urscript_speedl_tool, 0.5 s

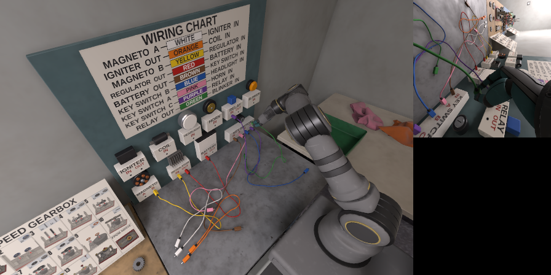R 183 575 678, -34 77 54, -78 9 -62, 0, tips 11 31 103, 14 49 104, 6 38 53. Base. Camera 800, -6 69 72, 100 8 0

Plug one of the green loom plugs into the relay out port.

speedl(in_tool([-0.074, -0.001, 0.051, 0.00, 0.00, -0.01]), a=5)
rq_move(255)
set_thumb([0.004, 0.000, 0.000])
set_index([0.000, 0.000, 0.000])
set_middle([0.000, 0.000, 0.000])
set_base([0.000, 0.000, 0.000])
